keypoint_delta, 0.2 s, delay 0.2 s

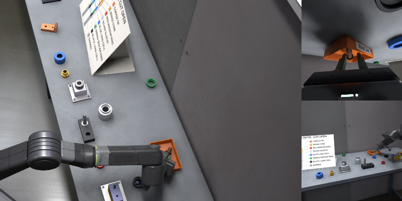R 235 1552 734, 29 71 64, -91 0 41, 32. Camera 1582, 10 84 53, 99 -12 0

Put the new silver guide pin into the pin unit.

R496462498499501499499500499
